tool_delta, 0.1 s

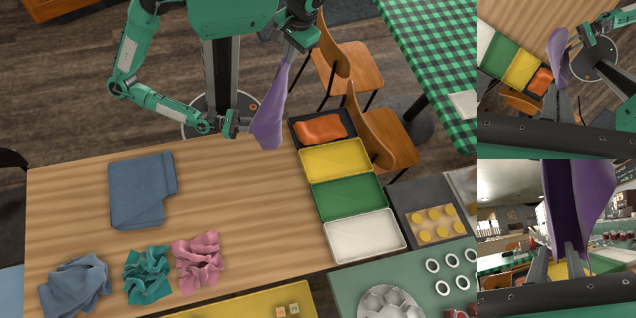R 101 1077 627, 95 -26 -18, -19 0 -98, 25. L 158 673 600, 0 100 0, -63 0 78, 2. Base. Camera 1293, 3 91 41, 100 -3 0

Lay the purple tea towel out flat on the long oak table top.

R499500499500500500497 L500500500500500500501 B500500500
